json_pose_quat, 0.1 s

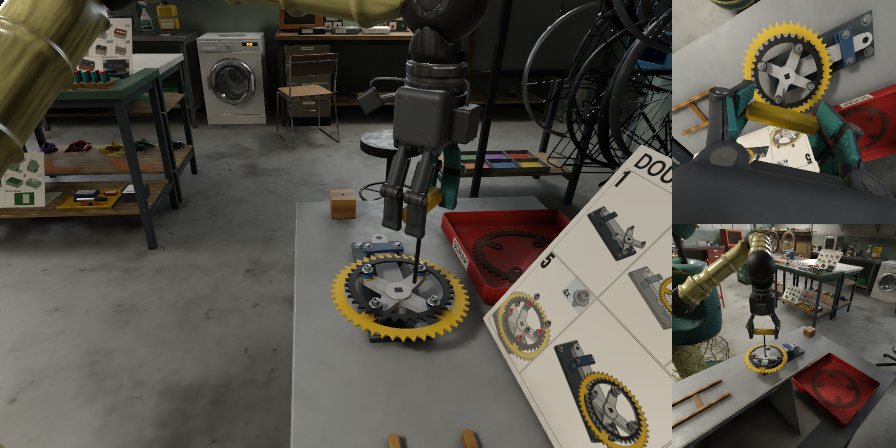R 534 -550 1072, 0 0 -100, 100 -7 0, 79. Base. Camera 75 -714 1312, 74 47 -48, 53 -85 0
{"arm": {"position": [0.534, -0.550, 1.072], "rotation": [0.002, 0.731, 0.682, -0.001], "gripper": 0.079}, "base": [0.000, 0.000, 0.000]}

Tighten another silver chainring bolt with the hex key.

{"arm": {"position": [0.534, -0.541, 1.073], "rotation": [0.000, 0.584, 0.812, -0.001], "gripper": 0.069}}
